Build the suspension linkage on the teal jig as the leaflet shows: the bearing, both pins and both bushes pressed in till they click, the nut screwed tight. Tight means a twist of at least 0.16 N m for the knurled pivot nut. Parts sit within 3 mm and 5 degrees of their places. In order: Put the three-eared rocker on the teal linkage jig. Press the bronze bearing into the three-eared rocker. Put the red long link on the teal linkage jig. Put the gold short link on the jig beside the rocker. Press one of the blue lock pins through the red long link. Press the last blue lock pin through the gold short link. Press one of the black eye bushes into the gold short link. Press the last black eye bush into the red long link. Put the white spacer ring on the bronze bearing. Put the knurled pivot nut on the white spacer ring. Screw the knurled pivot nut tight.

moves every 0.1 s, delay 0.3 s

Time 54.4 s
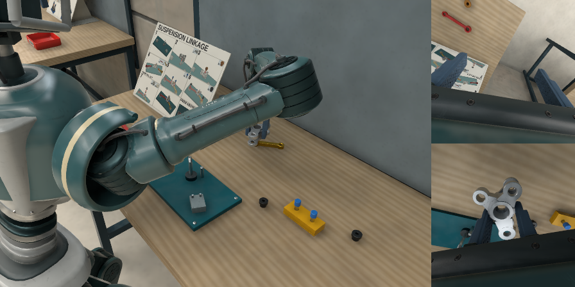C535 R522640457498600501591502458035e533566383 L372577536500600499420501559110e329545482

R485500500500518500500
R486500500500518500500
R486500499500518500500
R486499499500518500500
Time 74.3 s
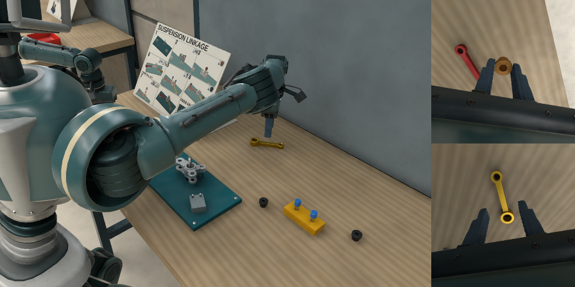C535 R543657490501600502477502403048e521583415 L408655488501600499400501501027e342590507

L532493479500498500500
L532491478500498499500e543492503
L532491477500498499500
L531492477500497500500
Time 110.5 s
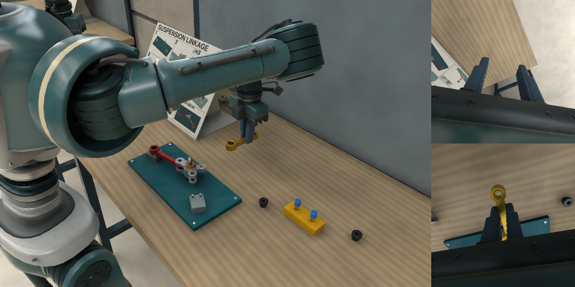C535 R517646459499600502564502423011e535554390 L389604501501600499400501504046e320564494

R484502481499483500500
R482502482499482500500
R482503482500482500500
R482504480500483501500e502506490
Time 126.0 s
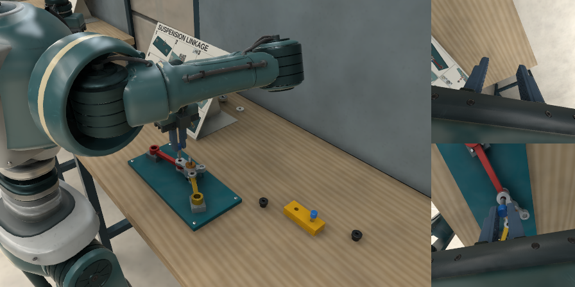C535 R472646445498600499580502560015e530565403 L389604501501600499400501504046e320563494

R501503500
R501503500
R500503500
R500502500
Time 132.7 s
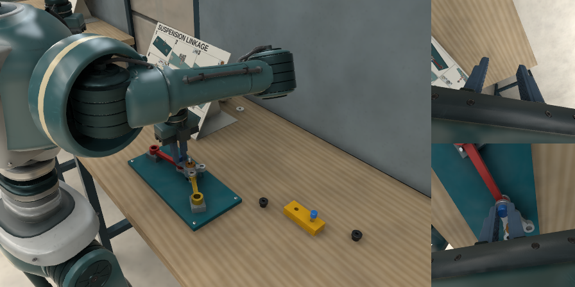C535 R472657445500600497580501560015e528570406 L389604501501600499400501503046e320563494

R500496499
hold
R500498500500500500500
hold
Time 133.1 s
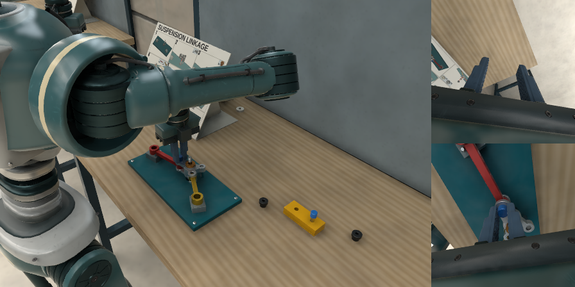C535 R472656445498600498580502560015e529570405 L389604501501600499400501504046e320563494

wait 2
R500500500
R500501501
R500502500
R500502500500500500514
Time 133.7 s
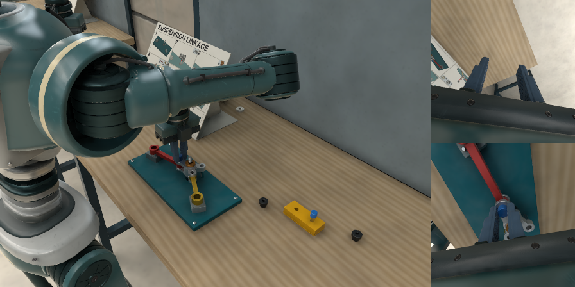C535 R472655445498600498580502560015e529570404 L389604501501600499400501504046e320563494

R500501500500500500511
hold
hold
R500499500
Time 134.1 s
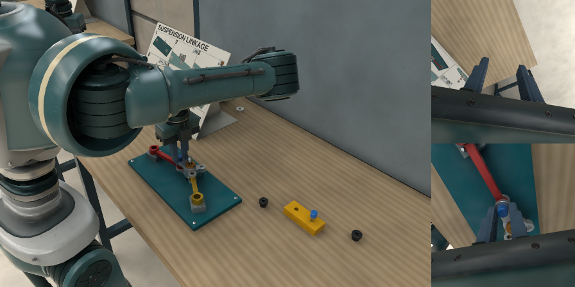C535 R472656445498600499580502560028e529570404 L389604501501600499400501504046e320563494

R500493500
R500485500e501488500
R500478500
R500475498
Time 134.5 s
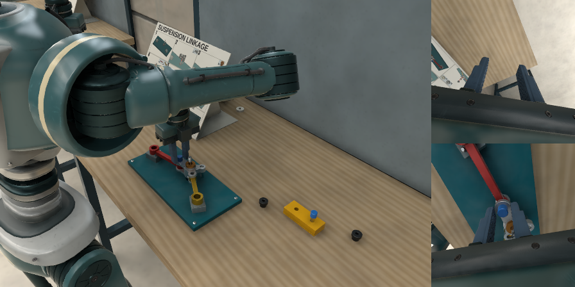C535 R472655445498600498580502560026e529570404 L389604501501600499400501504046e320563494

R504479494500501500500
R509487488500503500500
R514494483500504500500
R517499479500505500500
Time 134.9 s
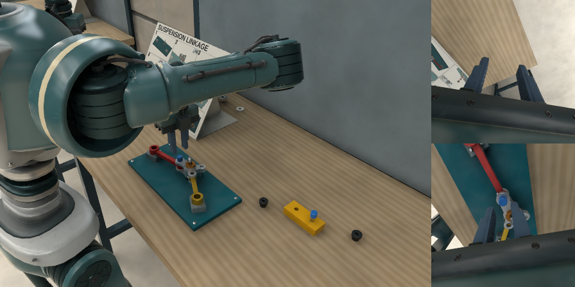C535 R473645444498600499580502560026e531563402 L389604501501600499400501503046e320564494

R519500477500506500500
R519500476499506500500
R519501476499505500500
R517501478500505500500e506497469
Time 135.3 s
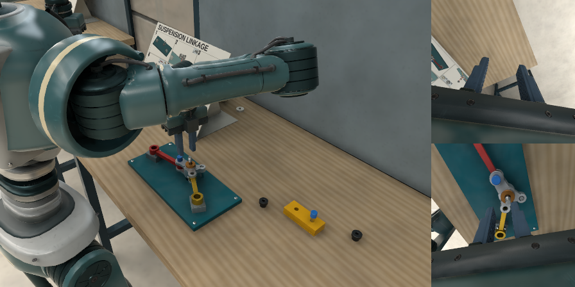C535 R480643435498600499585502553026e536562390 L389604501501600499400501504046e320564494

R513500483500504500500
R509500489500503500500
R505500494
hold
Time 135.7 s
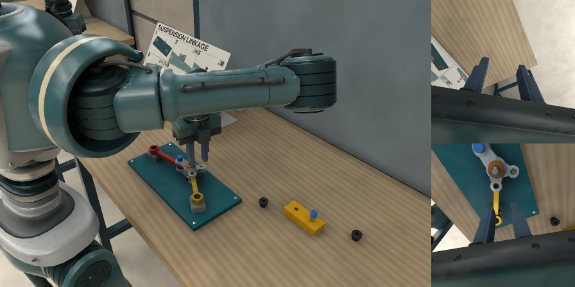C535 R487644426498600499588503547026e538561377 L389604501501600499400501504046e320564494

hold
hold
R509501497
R519503492500502500500
R528503488500503500500
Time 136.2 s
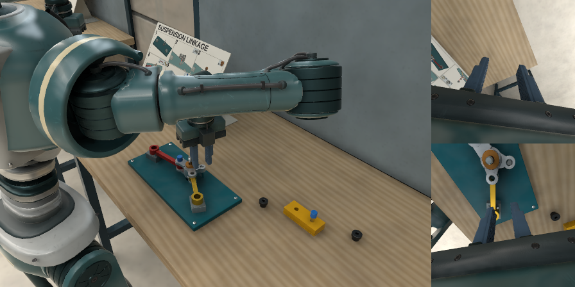C535 R488644425498600499589502546026e539561374 L389604501501600499400501503046e320564494

R534503487500503500500
R536502486500503500500
R536502485500503499500e496498468
R537502485500503499500e495498472
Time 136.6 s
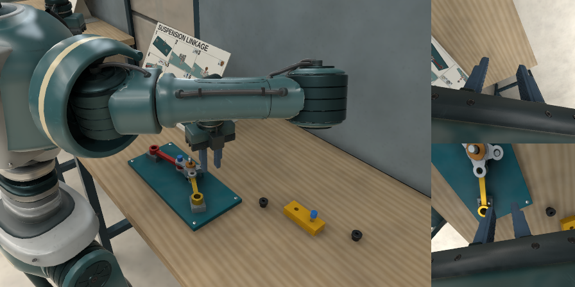C535 R496644422498600499590503543026e539562366 L389604501501600499400501504046e320564494

R538502486499503500500
R538502486499503500500
R537501487500503500500
R536501486500503500500
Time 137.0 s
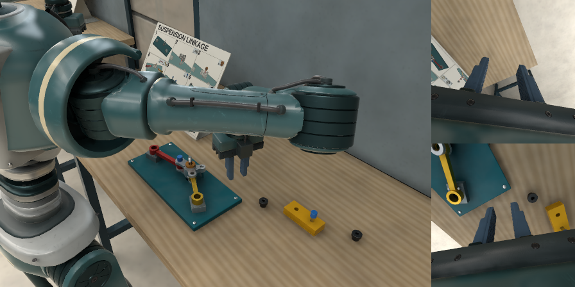C535 R514645415498600499592502539026e537562349 L389604501501600499400501503046e320564494

R535501485500503499500
R535502484500503499500
R536503484500503500500
R537503485500503500500
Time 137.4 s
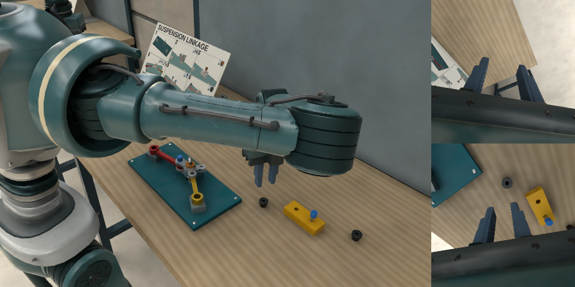C535 R531646409497600499594503534026e534563341 L389604501501600499400501504046e320564494

R537504486500503500500
R532507488
R525512490500502499500
R514515494
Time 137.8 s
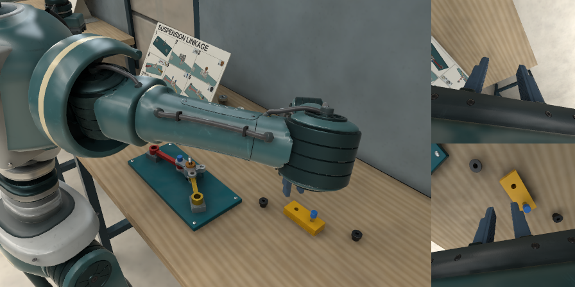C535 R547647402497600499595503530026e533563337 L389604501501600499400501504046e320564494

R504516498e504500507
R500514500e504499508
R500511501
R500510501
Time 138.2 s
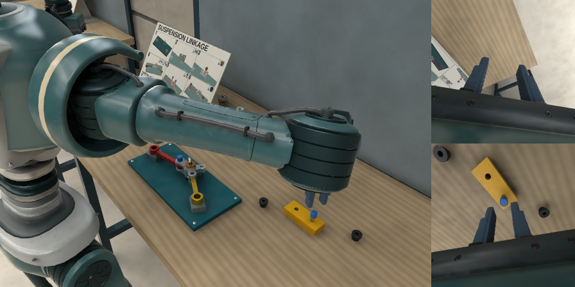C535 R556653399498600499596502528026e534564339 L389604501501600499400501504046e320563494

R500510500
R500509500
R500508500
R500505500
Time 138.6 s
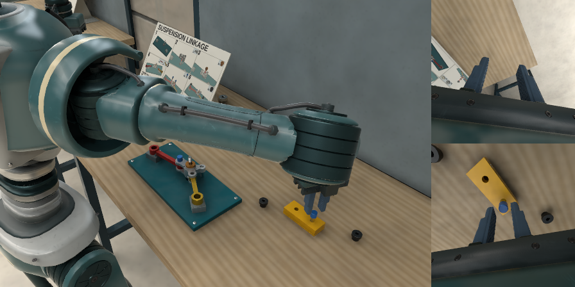C535 R556658399498600500596502528026e535564342 L389604501501600499400501504046e320564494

hold
hold
hold
R500500500500500500475
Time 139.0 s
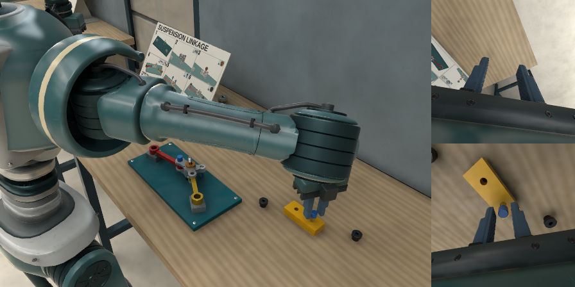C535 R556661399498600500596502528026e535565343 L389604501501600499400501504046e320564494

hold
hold
hold
hold
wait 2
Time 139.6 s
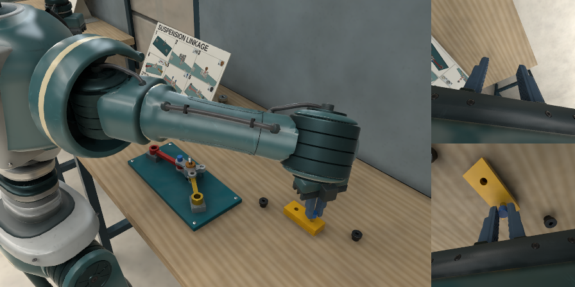C535 R556661399498600500596502528015e535565343 L389604501501600499400501504046e320564494

hold
R500496500
R501492499
R501491500
R501491500
R500491500
R500490499
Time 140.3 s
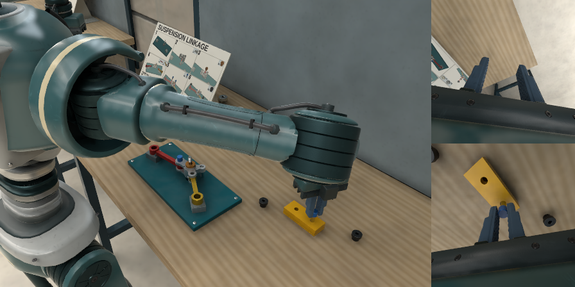C535 R556659399498600500596502528015e535565341 L389604501501600499400501504046e320564494

R500487499
R499483500
R494481503
R488481506
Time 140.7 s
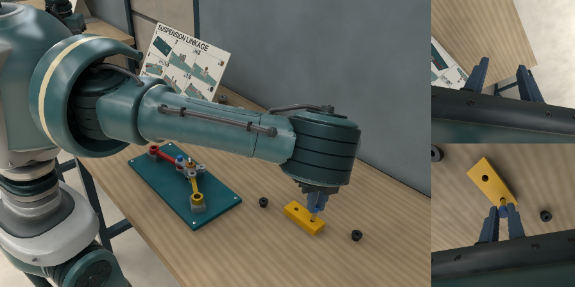C535 R556654399498600500596502528015e534564339 L389604501501600499400501504046e320564494

R481486509
R475493511
R472497513
R471498515
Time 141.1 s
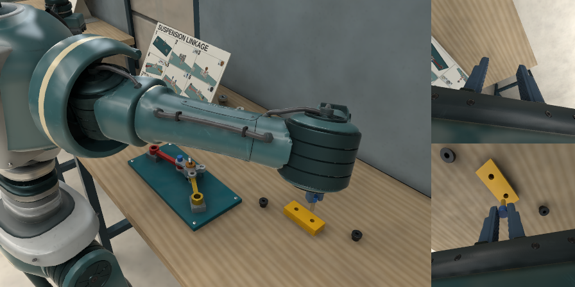C535 R552646401498600500596502528015e533563337 L389604501501600499400501504046e320564494

R470497514
R470497513
R470497513e504495512 Le500500501
R470497513
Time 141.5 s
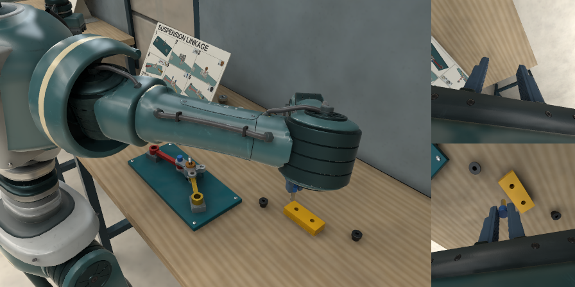C535 R541645406498600500596502528015e534563338 L389604501501600499400501504046e320564494

R471496514
R470496514
R469496515
R469497516
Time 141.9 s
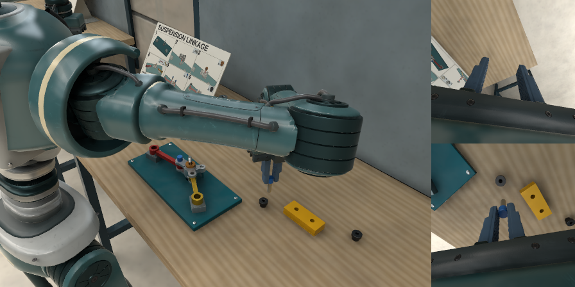C535 R526643412498600499596502528015e536561345 L389604501501600499400501504046e320564494

R470497515
R470497514e504496525
R471497514e503496528
R471496514e502496529
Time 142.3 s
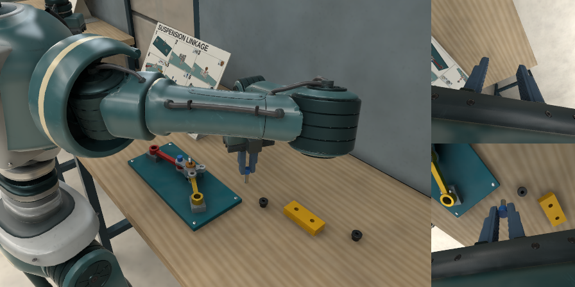C535 R512642419498600499596502528015e538560354 L389604501501600499400501504046e320564494

R470497514
R470497514
R470499513
R471502512
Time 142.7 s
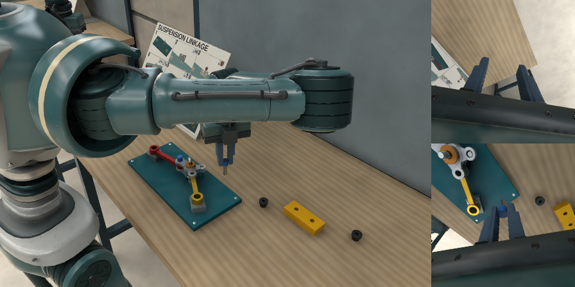C535 R499640425498600499596502528015e539559367 L389604501501600499400501504046e320564494

R473507513
R476511512e494504532
R485513508
R493513503
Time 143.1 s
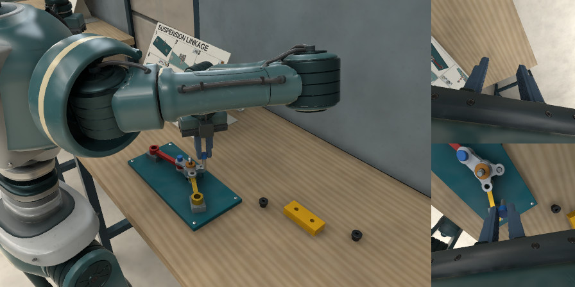C535 R486640431498600499596502528015e538560382 L389604501501600499400501504046e320564494

R498509500
hold
hold
hold
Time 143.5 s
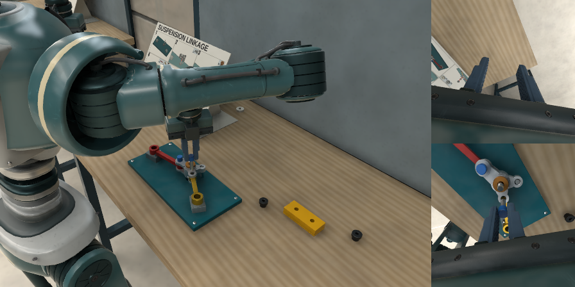C535 R480646433498600499596502528015e536562388 L389605501501600499400501504046e320563494

R500500500
R501501500
R501503500
R501504500501500501500
R500504500
R500504500
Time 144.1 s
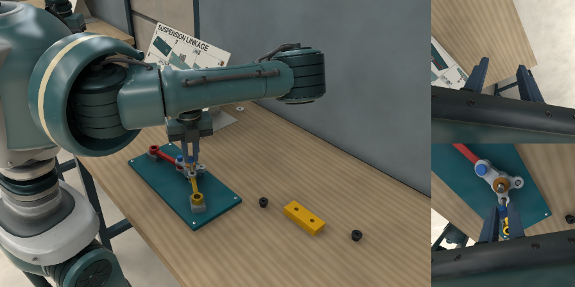C535 R480647433498600500596502528015e536563388 L389604501501600499400501504046e320563494

R500504500
R500504500
R501503500
R501502500
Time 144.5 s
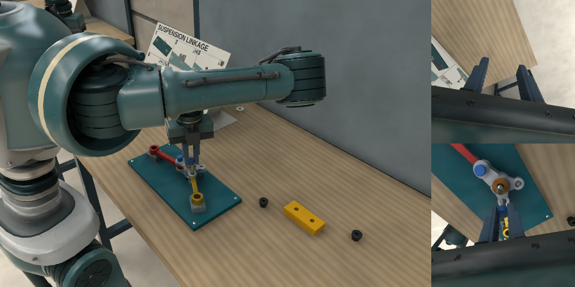C535 R480648433497600500596503528015e536564387 L389604501501600499400501504046e320563494

hold
hold
hold
R500501500
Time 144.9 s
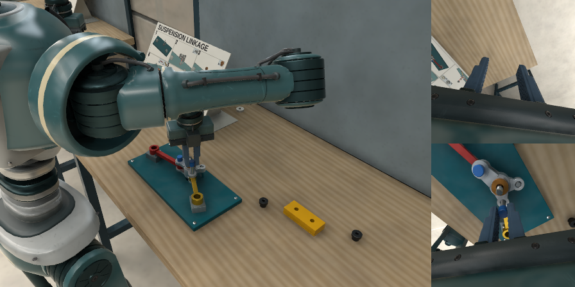C535 R480650433497600500596503528015e536565388 L389604501501600499400501504046e320563494

R500503500
R500505500
R500505500
R501505500
R500505500
